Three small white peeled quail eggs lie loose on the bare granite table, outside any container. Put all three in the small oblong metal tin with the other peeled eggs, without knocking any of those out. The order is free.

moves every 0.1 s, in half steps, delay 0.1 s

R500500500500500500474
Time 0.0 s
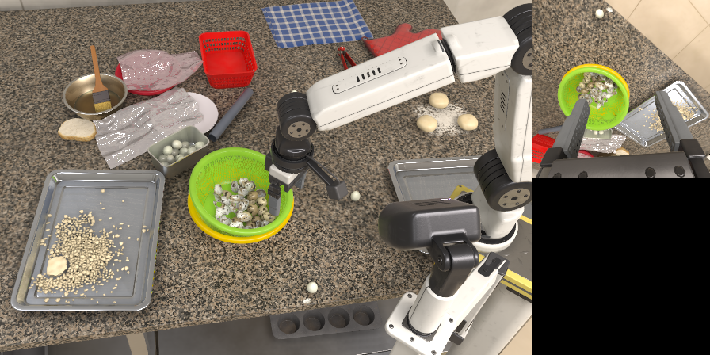C549 R522703410500600500442500419068

R502506501
R509514502
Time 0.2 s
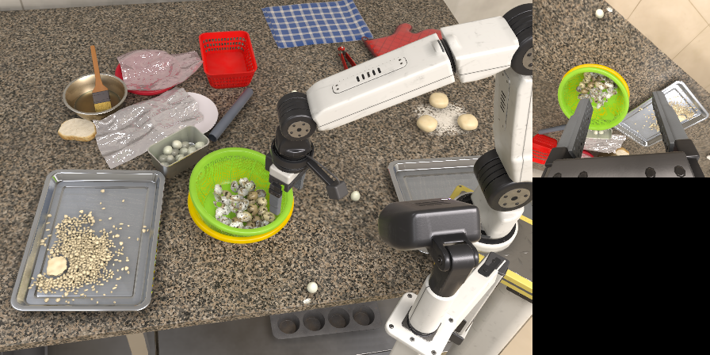C549 R522703410500600500442500419051

R518530506500506498500
R527550508497514497500
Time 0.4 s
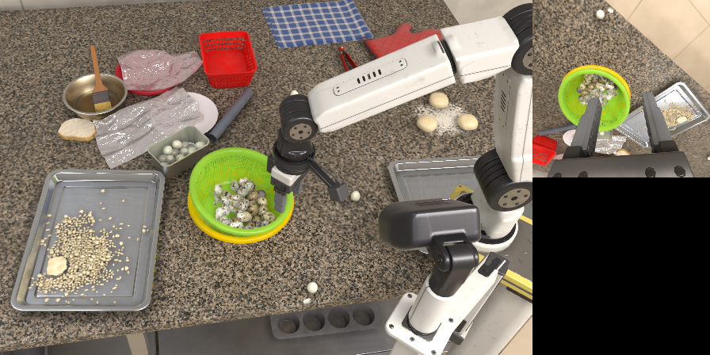C549 R524706410500600500441500420042

R533570510494526493500
R536586514492536492500
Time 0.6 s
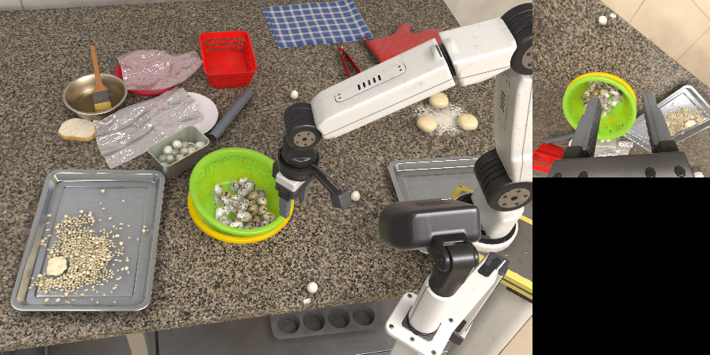C549 R527711411502600498436500423042

R539598515489544490500
R536600514487550491500
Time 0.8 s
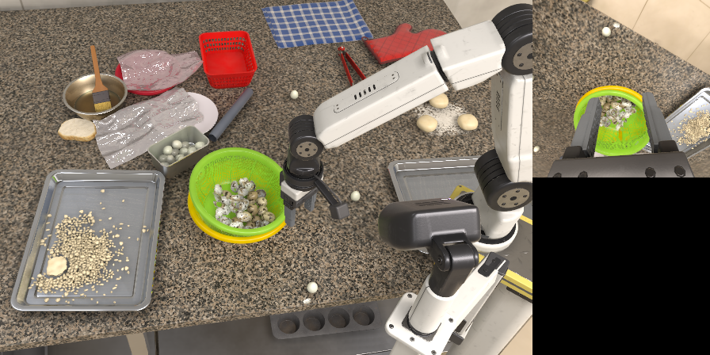C549 R532724413506600493423500437042

R531600511486552491500
R529598509484552492500
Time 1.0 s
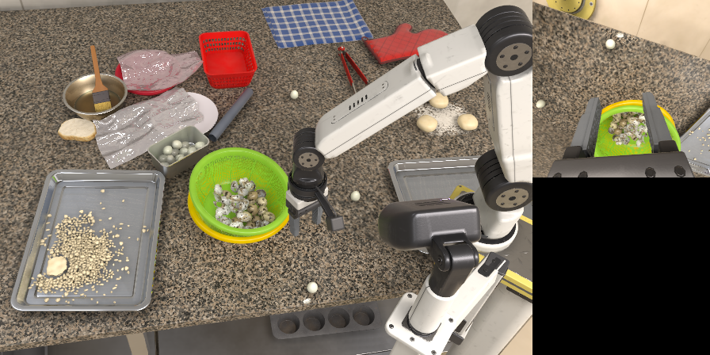C549 R535732414507599488414500449042

R527598510482552494500
R525600508483552496500
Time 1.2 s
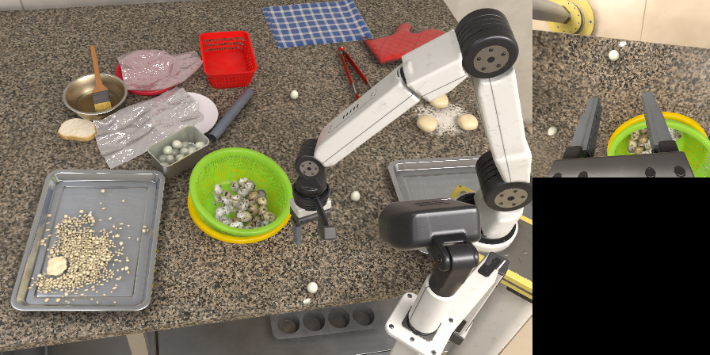C549 R538743415507598481406500466042

R522598507485548497500
R519592504487540499500
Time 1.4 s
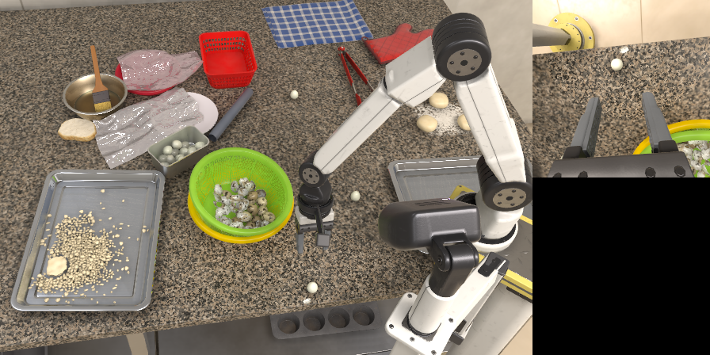C549 R541757416503596472401500489042

R515580501490532500500
R510566498492524500500
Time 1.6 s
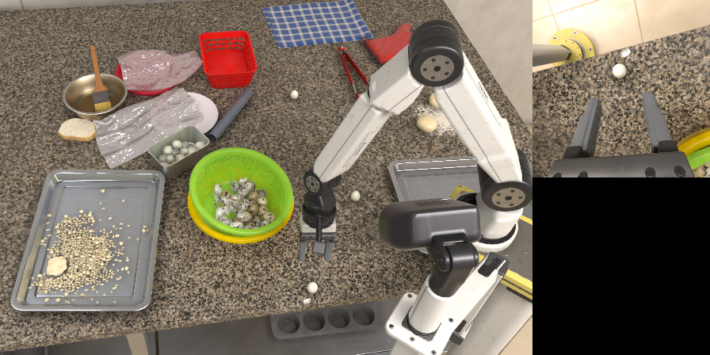C549 R542766416499595468400500502042

R505548497496514499500
R501530496498508500500
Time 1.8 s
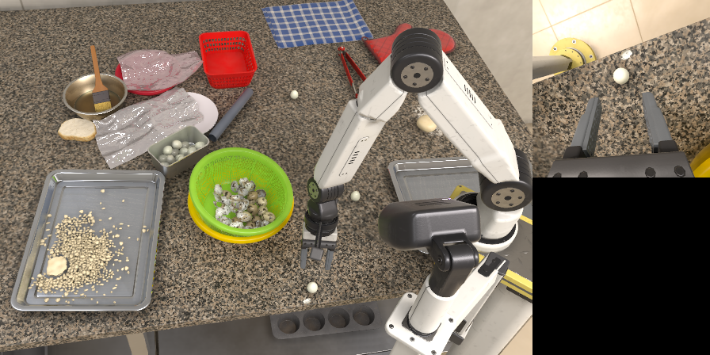C549 R543770416498594467400500507042

R499516496
hold
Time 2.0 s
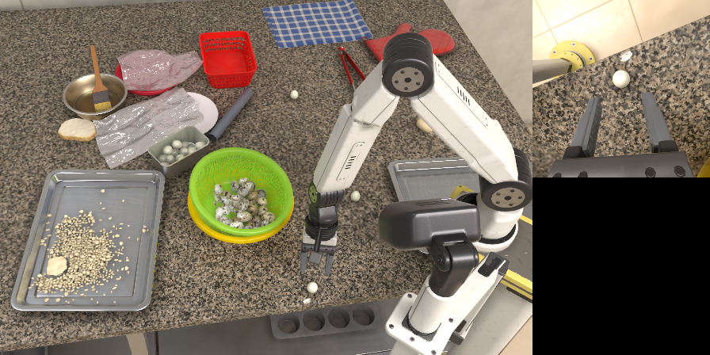C549 R543773415497594466400500509042

hold
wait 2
R499508496500502500497
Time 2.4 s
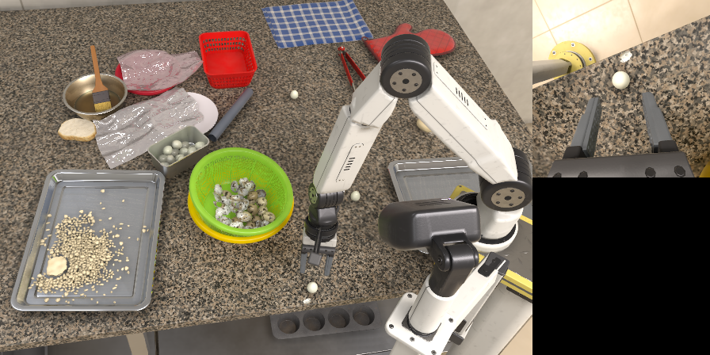C549 R543773415497594466400500509042

R501518494500502500496
R500530490
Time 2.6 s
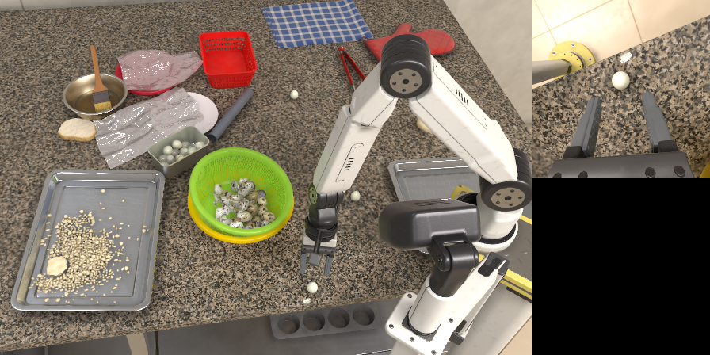C549 R543774415497594466401500510038

R498540484500498500497
R498540484
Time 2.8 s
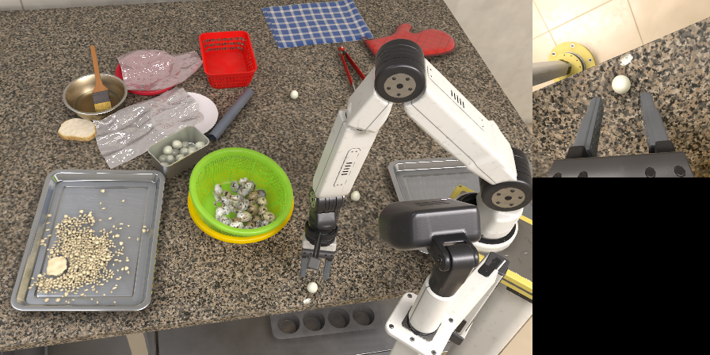C549 R543777414497594466401500510038

R499534488500500500497
R500522492
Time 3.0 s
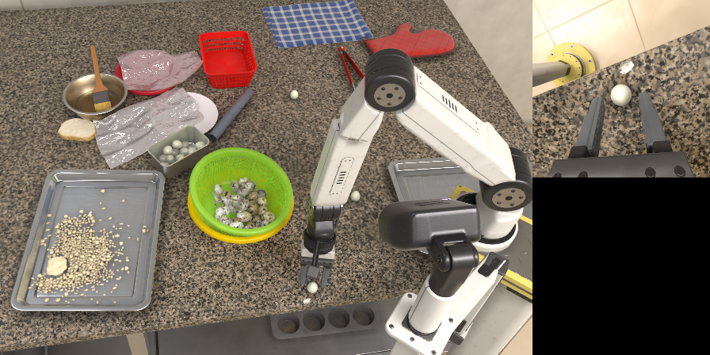C549 R543782412497594466400500509032

R501514496500500500497
R500506498
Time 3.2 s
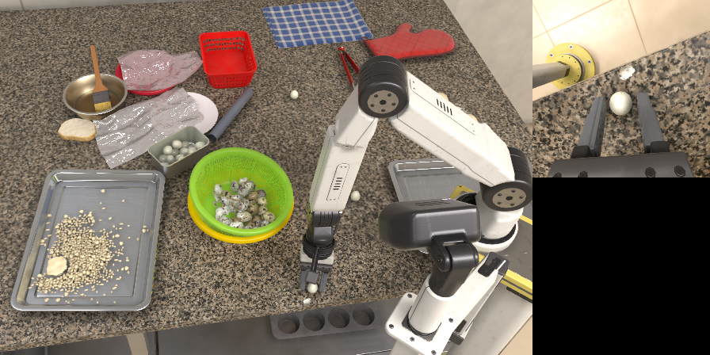C549 R543784411497594466400500510032

R498502500500500500497
R500500500
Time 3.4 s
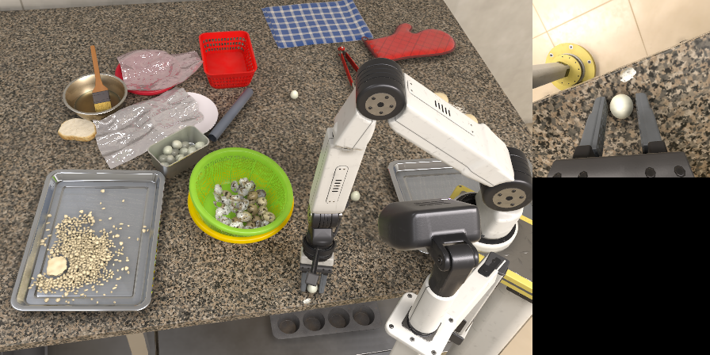C549 R543785411497594466400500509029

R500500500500500500497
hold
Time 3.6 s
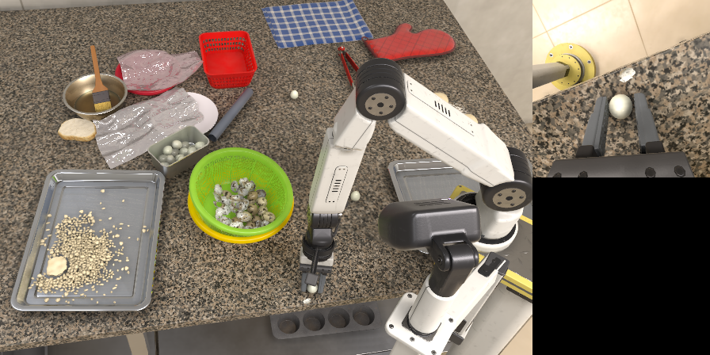C549 R543785411497594466400500509023

R500500500500500500497
hold
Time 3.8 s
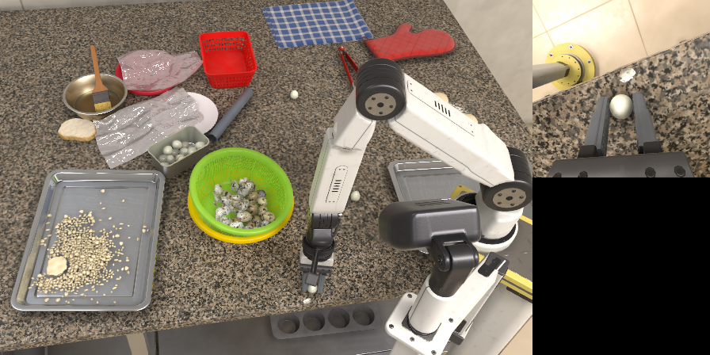C549 R543785411497594466400500509023

hold
R500490500500500500496
R500478500500500500509
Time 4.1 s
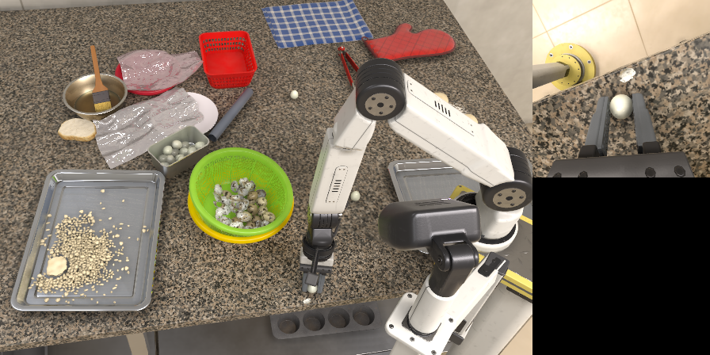C549 R543785411497594466400500509022

R497460505500498500500
R492446510502496500500
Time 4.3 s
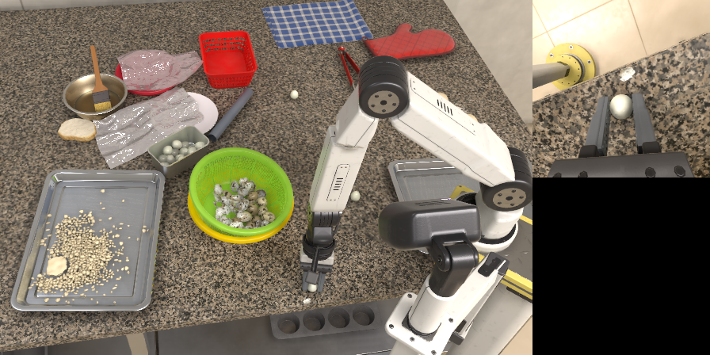C549 R543782411497594466400500509022

R484440520504492501500
R478442528506488501500
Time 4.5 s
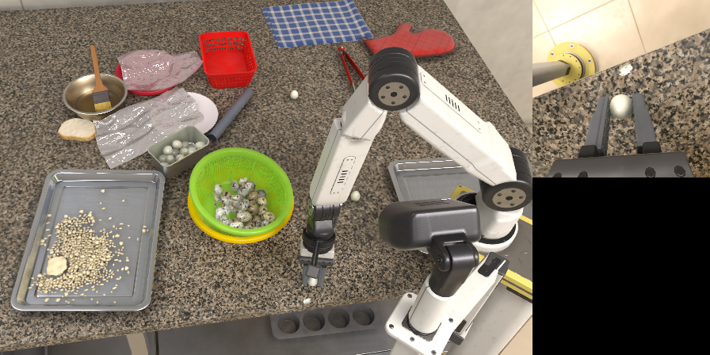C549 R542777412497594467400500508022

R472442536508484500500
R466438547512480499500
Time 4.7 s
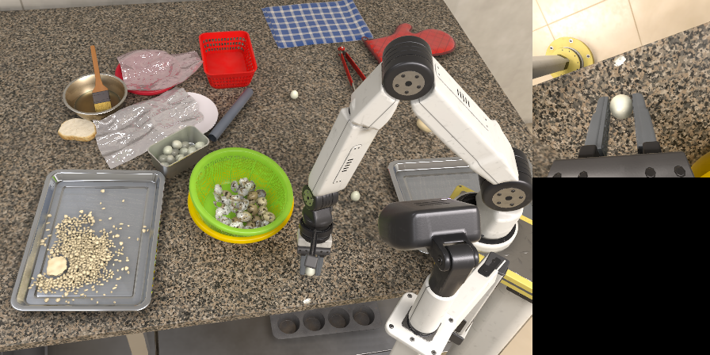C549 R540771415498595469400499504022

R460434557514476499500
R454432565516472500500
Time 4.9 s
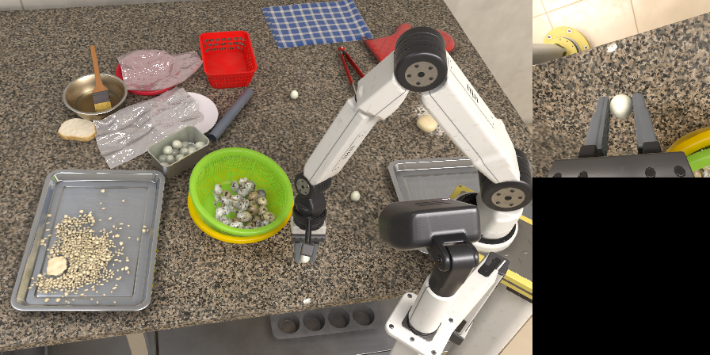C549 R535762421501597474400500494022

R448432574517468502500
R445438579519464504500
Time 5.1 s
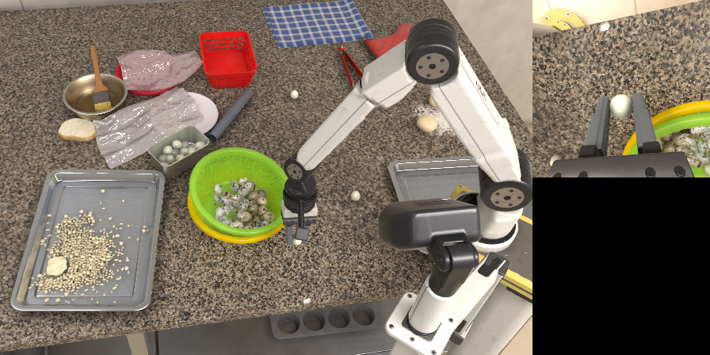C549 R531756426503598478401500486022

R446446583520462505500
R445454585520462507500
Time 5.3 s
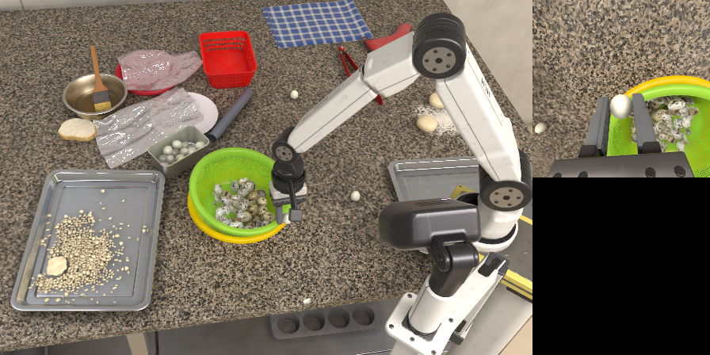C549 R525749435504599485404500473022

R444460590521460509500
R442470592519460512500
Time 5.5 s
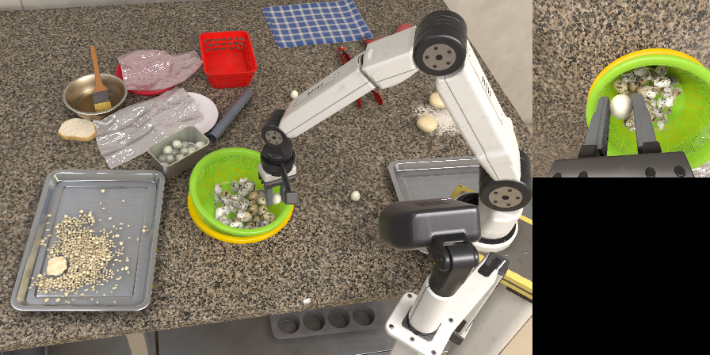C549 R519744444503600493408500460022

R443480594519460512500
R443488596518462514500
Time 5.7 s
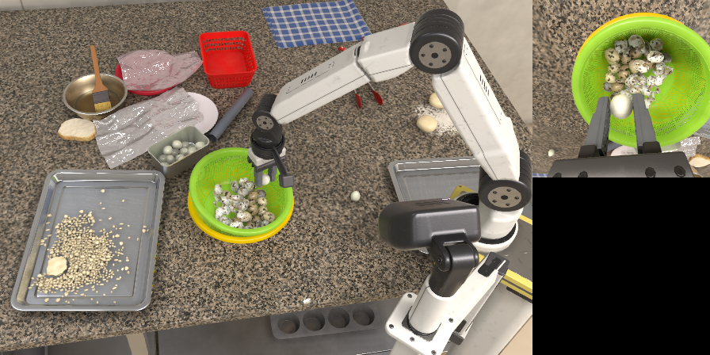C549 R513741454499600500416500447022

R441494597518462516500
R441500597516462517500
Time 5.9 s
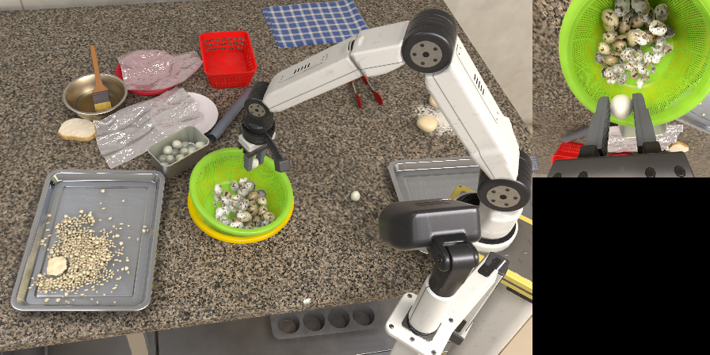C549 R507739465494600507424500435022

R439506595514462517500
R436512594512462518500
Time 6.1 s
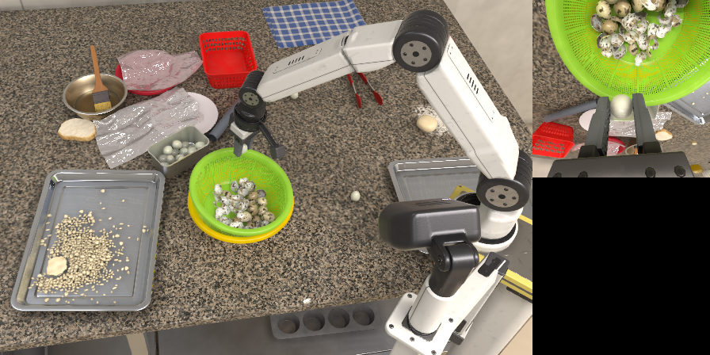C549 R499739478485598512437500422022

R434516592513464519500
R431520589511466520500
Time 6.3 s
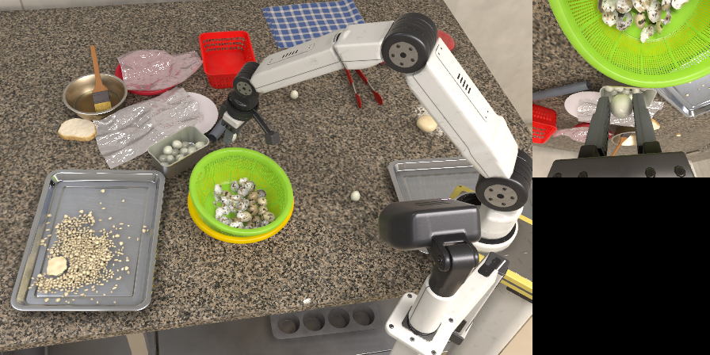C549 R494740485479597513446500416022

R426526584509468518500
R426532569506472517500
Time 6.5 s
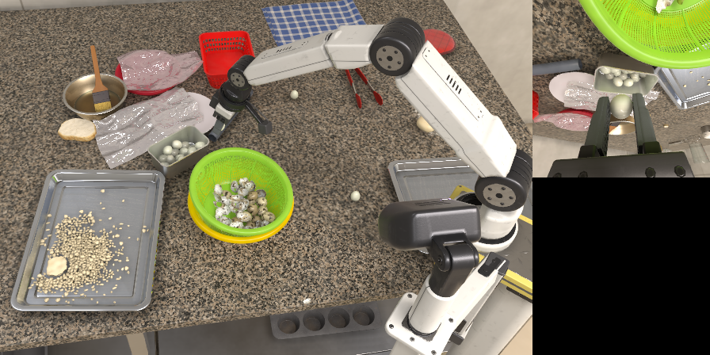C549 R486742495470594514457500410022

R429538556506478515500
R435544547503482514500
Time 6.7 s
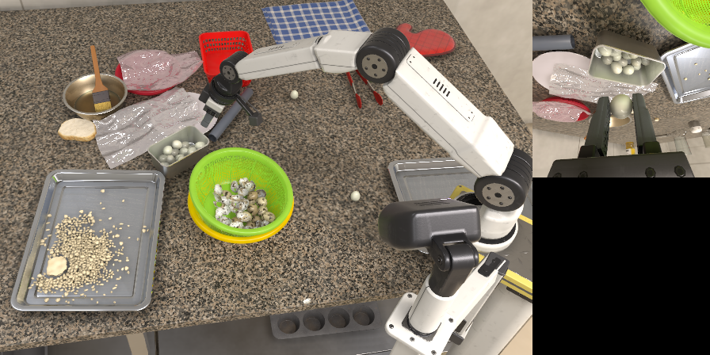C549 R477747505462592513469500405022

R443556535503486512500
R454562523503492512500
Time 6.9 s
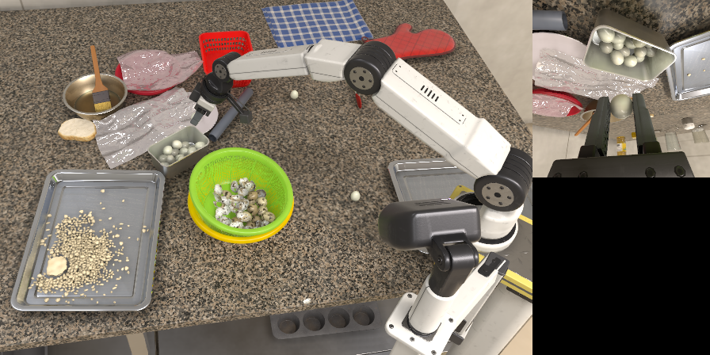C549 R471750508458590511474500403022

R472560513502498510500
R487550505
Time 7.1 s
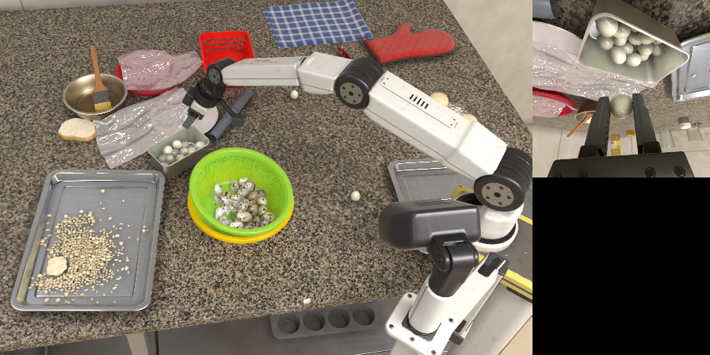C549 R466757511454588511477500403022

R494534501501500504500
R496518499
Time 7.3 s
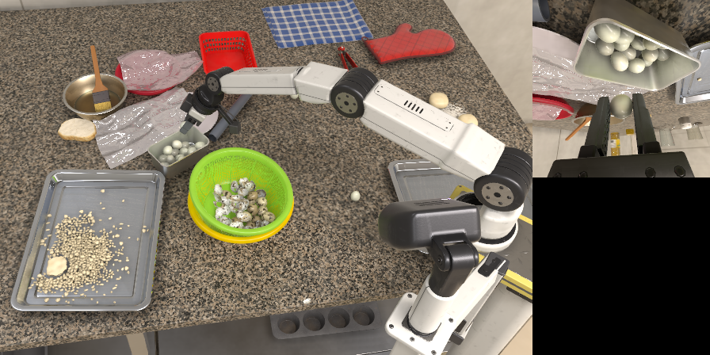C549 R465763512452587511477500403022

R500508500
hold
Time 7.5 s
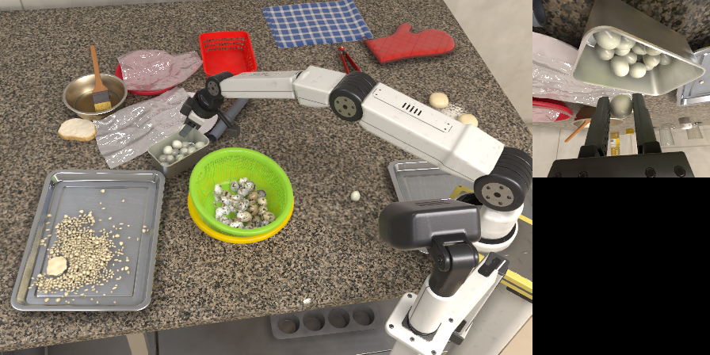C549 R464765512451586512477500403022

hold
hold
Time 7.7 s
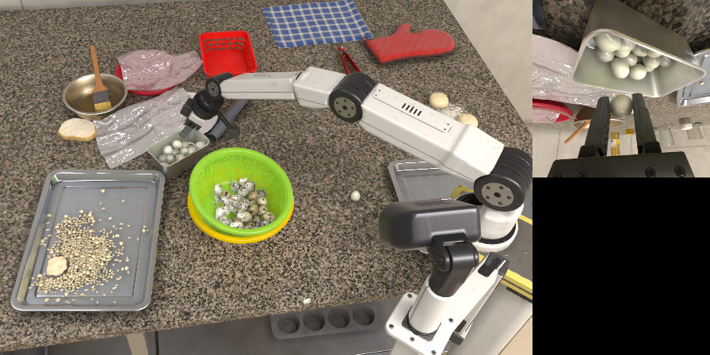C549 R465765512451586512477500403022

R495506497
R493516496
R493530496
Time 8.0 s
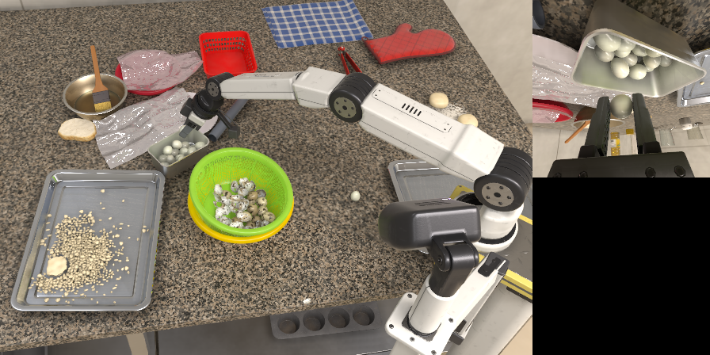C549 R464766512451587512477500403022

R493538498
R495536497
